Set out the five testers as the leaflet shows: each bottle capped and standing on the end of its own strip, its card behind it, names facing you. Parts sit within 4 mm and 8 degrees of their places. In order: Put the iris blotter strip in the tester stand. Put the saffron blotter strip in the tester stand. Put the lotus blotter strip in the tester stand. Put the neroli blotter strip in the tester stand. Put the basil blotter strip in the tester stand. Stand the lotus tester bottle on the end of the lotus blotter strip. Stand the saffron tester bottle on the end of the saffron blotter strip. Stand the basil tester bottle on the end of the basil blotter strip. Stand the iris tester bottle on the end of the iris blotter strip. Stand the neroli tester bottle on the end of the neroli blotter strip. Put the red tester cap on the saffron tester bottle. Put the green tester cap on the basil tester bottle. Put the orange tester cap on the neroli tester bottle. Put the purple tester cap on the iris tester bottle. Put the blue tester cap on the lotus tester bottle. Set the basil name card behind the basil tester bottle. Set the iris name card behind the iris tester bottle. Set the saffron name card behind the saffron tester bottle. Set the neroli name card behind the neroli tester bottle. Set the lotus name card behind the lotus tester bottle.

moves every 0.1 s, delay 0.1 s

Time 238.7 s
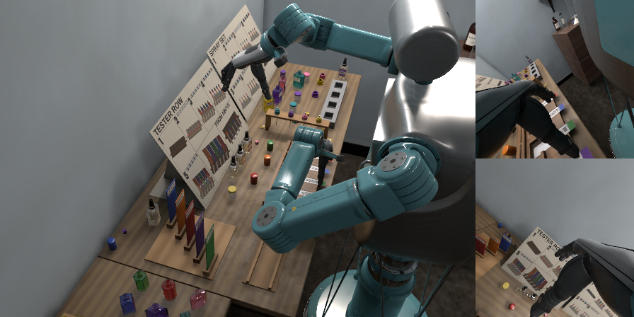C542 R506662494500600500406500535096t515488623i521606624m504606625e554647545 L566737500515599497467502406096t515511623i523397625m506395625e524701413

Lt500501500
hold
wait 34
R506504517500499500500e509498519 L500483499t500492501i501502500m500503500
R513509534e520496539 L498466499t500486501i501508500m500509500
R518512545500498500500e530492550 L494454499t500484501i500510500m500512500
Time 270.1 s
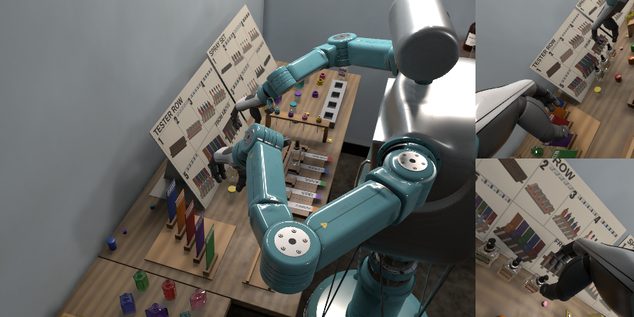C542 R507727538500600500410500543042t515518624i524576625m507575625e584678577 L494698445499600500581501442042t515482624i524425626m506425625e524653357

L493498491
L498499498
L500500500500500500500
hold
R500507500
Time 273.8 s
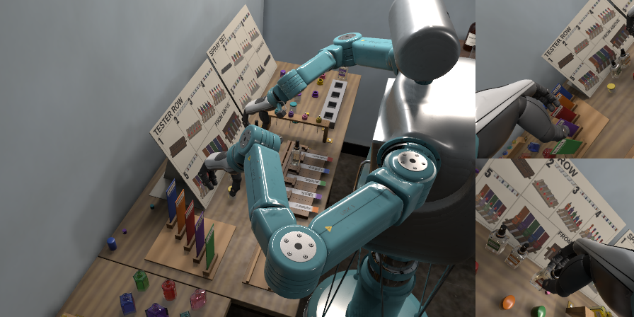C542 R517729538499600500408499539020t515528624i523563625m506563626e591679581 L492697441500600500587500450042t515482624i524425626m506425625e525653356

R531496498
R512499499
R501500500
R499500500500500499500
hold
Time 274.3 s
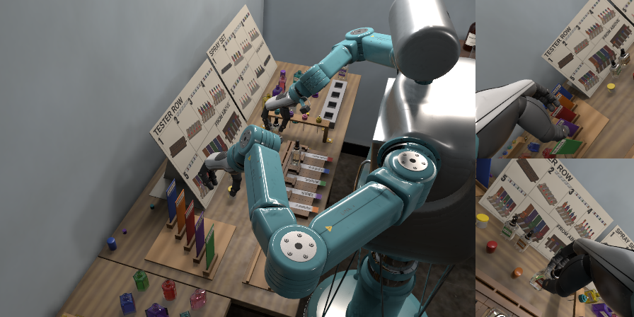C542 R530726537499600500407499537020t515528624i523563625m506563626e600678585 L492697441500600500587500450042t515482624i524425626m506425625e525653356

R500500500
Re501495501 L499497500
R500501500e502493500 L499493500e500505501
Re503492498 L500489500e501506502
Re504492497 L500488500e501502502
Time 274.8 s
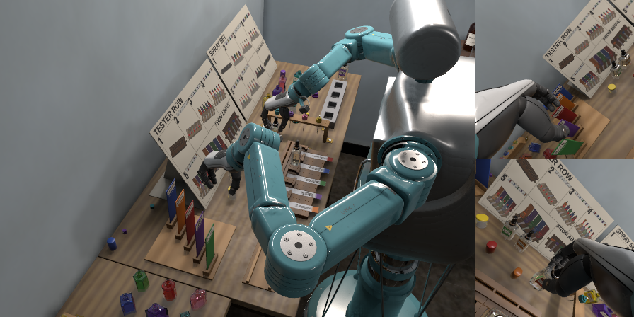C542 R530726537499600500407499537020t515528624i523563625m506563626e600676585 L492696441500600500587500450042t515482624i524425626m506425625e525653356

Re504490496 L500484500e502496502
Re505488496 L500482500e503494502
Re505487495 L500481500e503492502
R500500500e504487495 L500481500e503491503
Re504488495 L500481500e502492503
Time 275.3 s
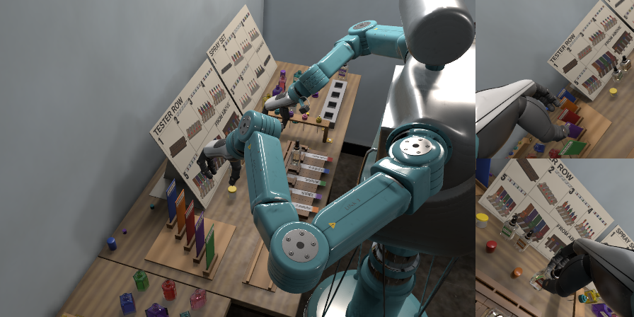C542 R530726537500600500407500537020t515528624i523563625m506563626e602670583 L492687441500600500587500450042t515482624i524425626m506425625e526651358

Re503489496 L500483500e502493503
Re503490496 L500485500e502495503
R500499500e502491497 L500488500e502499504
R500498500e502493498 L500492500e501502503
L500497500e501505502
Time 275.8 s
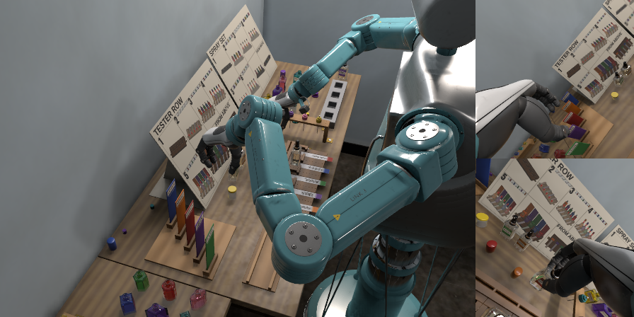C542 R530726537500600500407500537020t515528624i523563625m506563626e603665581 L492678441500600500587500450042t515482624i524425626m506425625e528648359

Le500505503
hold
hold
R504499500
R522496498500499500500
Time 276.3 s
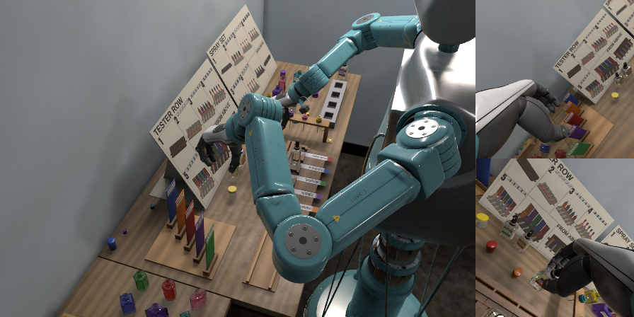C542 R530726537500600500407500537020t515528624i523563625m506563626e604664581 L492678441500600500587500450042t515482624i524425626m506425625e528650360

R542494496500497500500
R550499496500496500500
R547509497499496500500i499490497m500488495 L500499500
R530520498
R512525499500498499500e507505499
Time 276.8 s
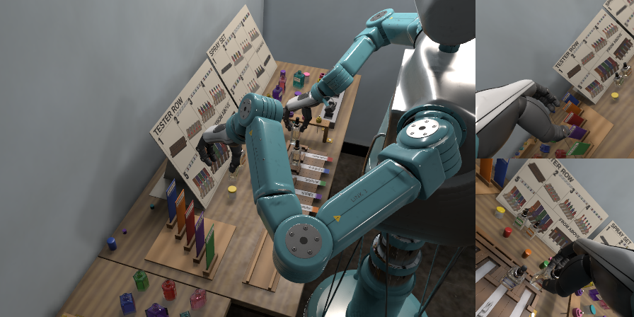C542 R549726536499600500405499532020t515528624i523563625m506563626e617663585 L492677441500600500587500450042t515482624i524425626m506425625e528650360

R502518500e499504498
R500506500e499501500
hold
hold
hold
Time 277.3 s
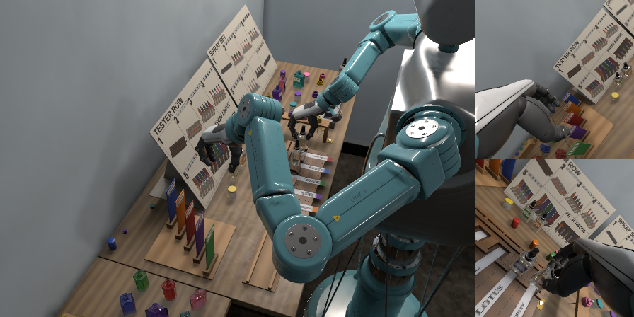C542 R552733536500600500405500531020t515528624i524563625m507563626e619664585 L491677441500600500587500450042t515482624i524425626m506425625e528650360

hold
hold
R498501501501500499500
R497502502502500498500
hold
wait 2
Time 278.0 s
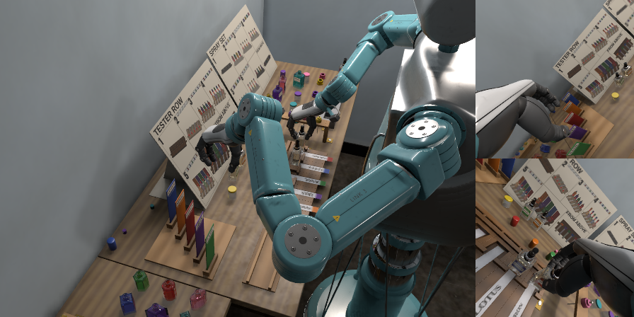C542 R552734536502600502405501531020t515528624i524563625m507563626e618665584 L491677441500600500587500450042t515482624i524425626m506425625e528650360

hold
R500500500
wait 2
R501503500
R501507500
R500509500i499491497m498488494
R500508500
hold
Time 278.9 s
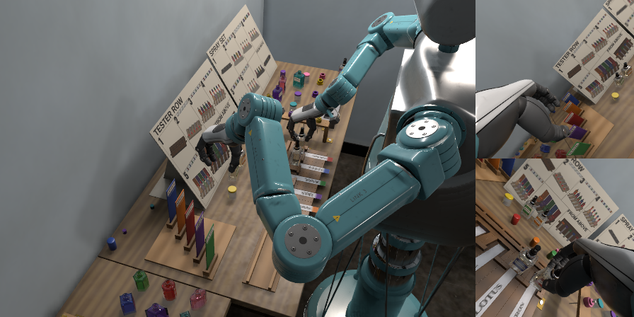C542 R552737537502600502405501531020t515528624i524563625m506563625e618666584 L491677441500600500587500450042t515482624i524425626m506425625e528650360

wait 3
R500500500
hold
hold
Rt501511498i499496499m500494498
Rt500501500i500499500m500499500
Rt500499500i500501500m500501500
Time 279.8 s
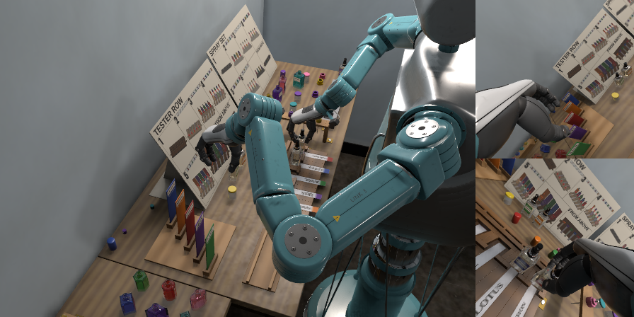C542 R552737536502600502405501531021t515527625i524563625m506563625e618666583 L491677441500600500587500450042t515482624i524425626m506425625e528650360

Rt500499500i500502500m500502500
Rt500499500i500503500m500502500
Rt500498500i500503500m500503500
Rt500493500i500508500m500509500
Ri500509500m500509500
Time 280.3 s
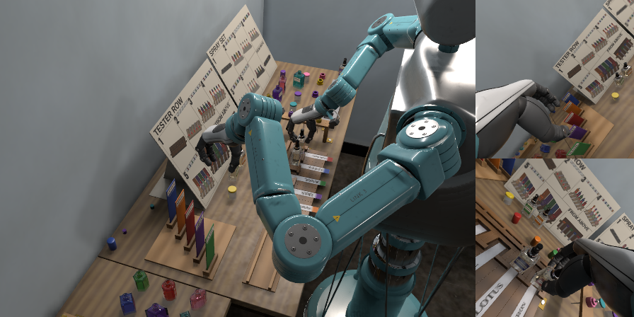C542 R552737536502600502405501531027t515525625i524566626m506566626e618666583 L491677441500600500587500450042t515482624i524425626m506425625e528650360

hold
hold
hold
hold
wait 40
R500493501
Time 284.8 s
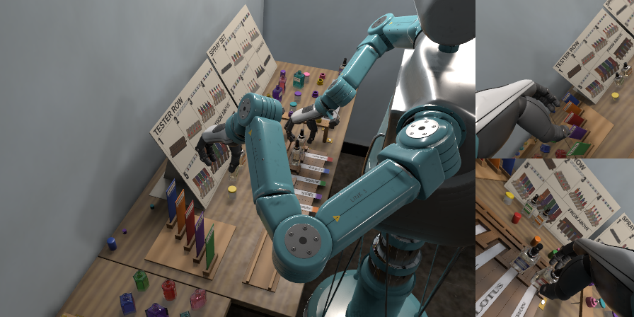C542 R552737536502600502405501531042t515518625i524575626m506575626e618666583 L491677441500600500587500450042t515482624i524425626m506425625e528650360

R500480501
R500469500
R500464499
R494463497e491486504
R483465491500499500500e479489500
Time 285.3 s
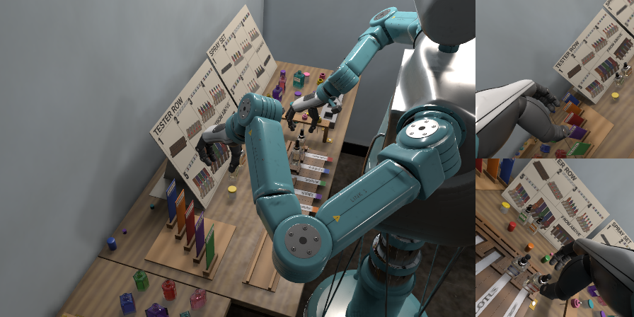C542 R551722536501600502405501531042t515518625i524575626m506575626e617660586 L492677441500600500587500450042t515482624i524425626m506425625e528650360

R471474484
R460488480500499500500
R454498477
R453501476499499501500
R454501476499498501500e459505476
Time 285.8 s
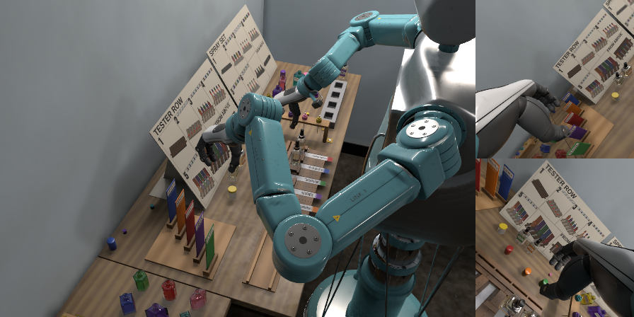C542 R531716525501600501404501529042t515518625i524575626m506575626e597663578 L491677441500600500587500450042t515482624i524425626m506425625e528650360

R453501476e460502474
R452501476500499501500
R451501477500499501500
R453505478500499501500
R457512478499498502500
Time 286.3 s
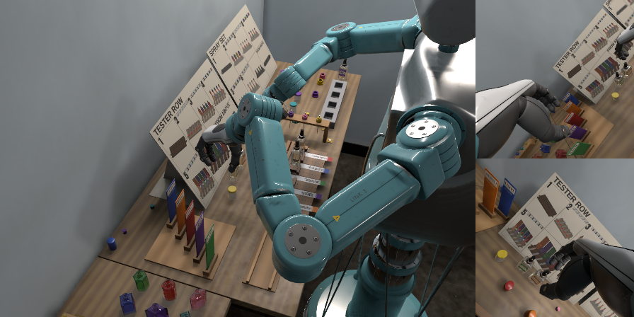C542 R508716514501600501404501527042t515518625i524575626m506575626e580664565 L491677441500600500587500450042t515482624i524425626m506425625e528650360

R468520483
R483527492
R495525498e499508492
R500514501
R500504501
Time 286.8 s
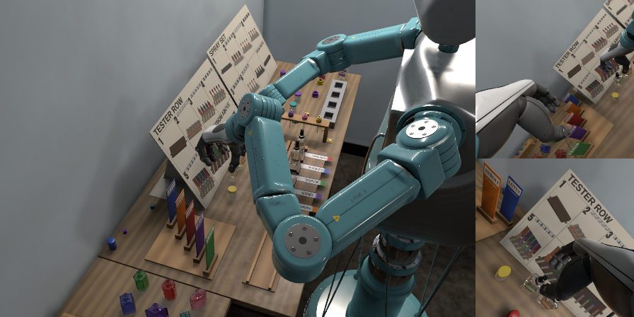C542 R496727508500600500403500526042t515518625i524575626m506575626e572668553 L492677441500600500587500450042t515482624i524425626m506425625e528650360

hold
hold
hold
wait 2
R500512500
R500523500
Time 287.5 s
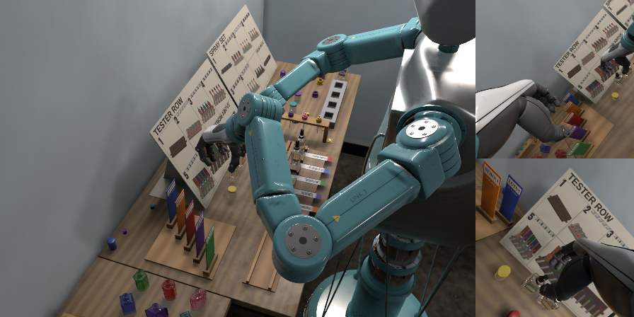C542 R496729508500600500403500526042t515518625i524575626m506575626e573669552 L491677441500600500587500450042t515482624i524425626m506425625e528650360

R500528500
R500526500
R501522500
R501516500500499500500
R500508501
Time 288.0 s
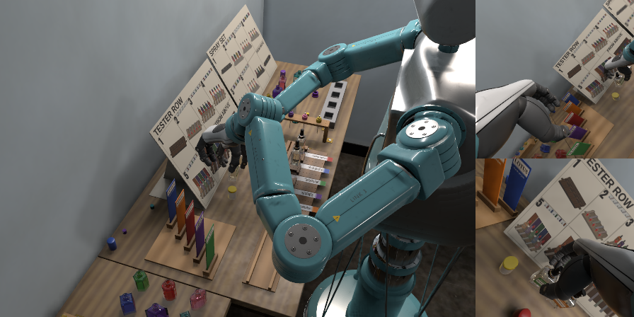C542 R497741508500600500403500525042t515518625i524575626m506575626e574674549 L491677441500600500587500450042t515482624i524425626m506425625e528650360

hold
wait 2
Rt500506500i500497500m500496500
Rt500509500i500494500m500494500
hold
Rt500507500i500494500m501494500
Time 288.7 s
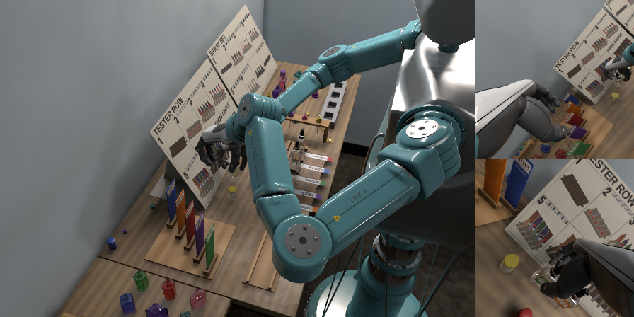C542 R497742508500600500403500525035t515523625i524573626m506572626e575674549 L491677441500600500587500450042t515482624i524425626m506425625e528650360

Rt500506500i500494500m501494500
Rt500506500i500494500m500494500
Rt500501499i500494499m500499499
Rt500507498i499497499m500496498
Rt501516495i499494498m500493497
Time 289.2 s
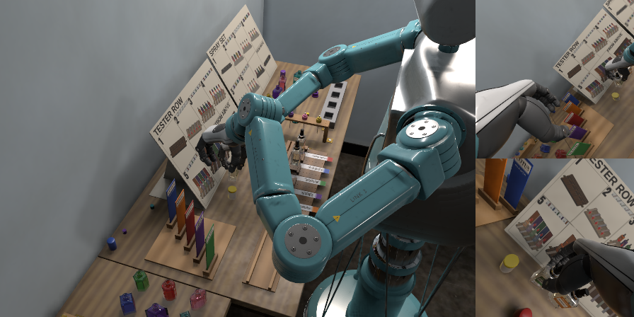C542 R497742508500600500403500525023t515527625i524565626m507566626e575674549 L491677441500600500587500450042t515482624i524425626m506425625e528650360

Rt502524492i498492497m499490496
Rt503524492i499490497m499489496
Rt503522493
hold
Rt502522493
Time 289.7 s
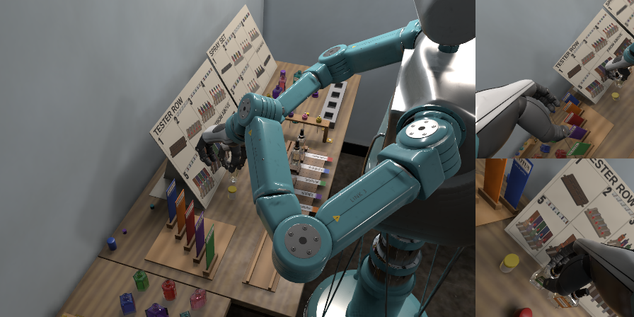C542 R497742508500600500403500525020t515530624i524565625m507565625e575674549 L491677441500600500587500450042t515482624i524425626m506425625e528650360

Ri498490497
R500497500
R502483500
R507468501500501500500e500486515
R524466500500502500500e507487523
R541473500500502500500e516494527
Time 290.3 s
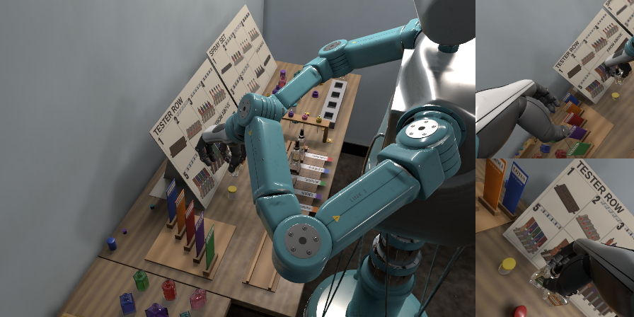C542 R501731508499600500403499526020t515530624i524565625m507565625e576671554 L491677441500600500587500450042t515482624i524425626m506425625e528650360

R551482500501502500500e521500526
R554488500e523502523
R556492499500502499500e524504520
R556494500e524504518
R553501500500502500500e524507514
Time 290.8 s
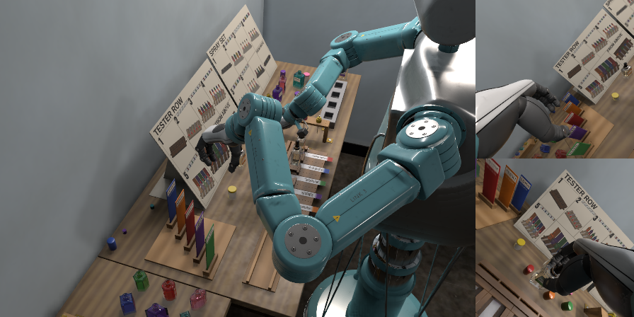C542 R529725509499600500404499529020t515530624i524565625m507565625e588672567 L491677441500600500587500450042t515482624i524425626m506425625e528650360

R547510500500502500500e522510509
R531520499
R513526500500501499500
R503519500
R501507500
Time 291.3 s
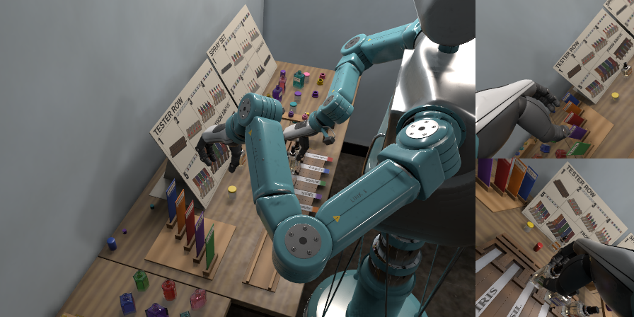C542 R543733509499600500405499531020t515530624i524565625m507565625e595676569 L491677441500600500587500450042t515482624i524425626m506425625e528650360

hold
hold
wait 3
R501504500
R501509499500499500500
R500510499
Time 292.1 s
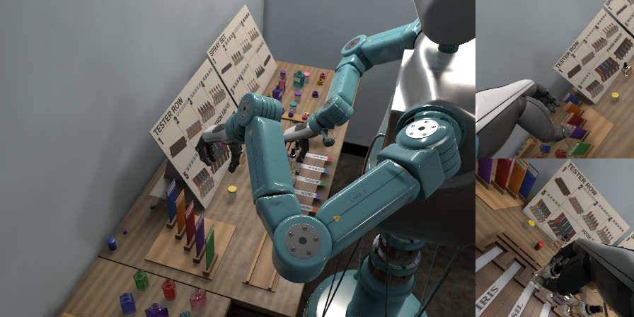C542 R543734509499600500405499531020t515530624i524565625m507565625e596677568 L491677441500600500587500450042t515482624i524425626m506425625e528650360

R499508500
R500505500
R500502500
hold
R500500500
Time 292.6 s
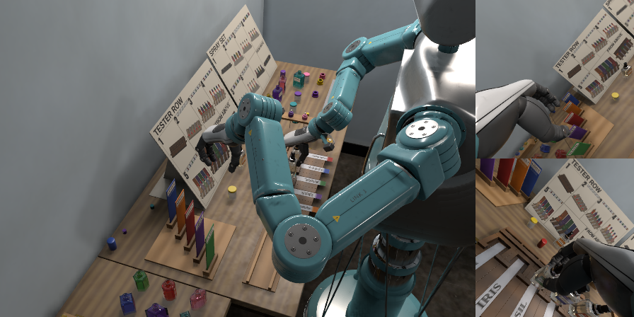C542 R543738509499600500405499530020t515530624i524565625m507565625e597679568 L491677441500600500587500450042t515482624i524425626m506425625e528650360

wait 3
Rt501511497i499495499m500494498
Rt500499500i500499500m500499500
Ri500501500m500501500
Rt500499500i500502500m500502500
Rt500499500i500503500m500503500
Rt500498500i500503500m500503500
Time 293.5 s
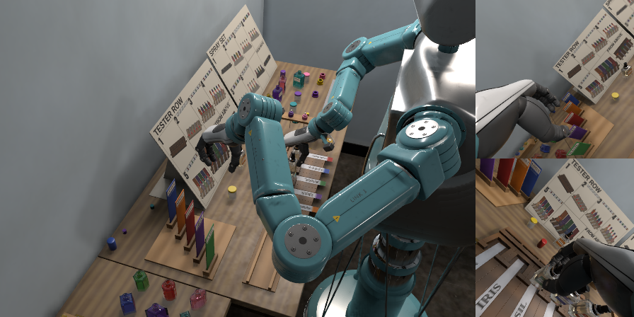C542 R543738509499600500405499530025t515527625i524568626m507568626e597679568 L491677441500600500587500450042t515482624i524425626m506425625e528650360

Rt500491500i500508500m500507500
Rt500491500m500507500
Ri500504500
Ri500501500
hold
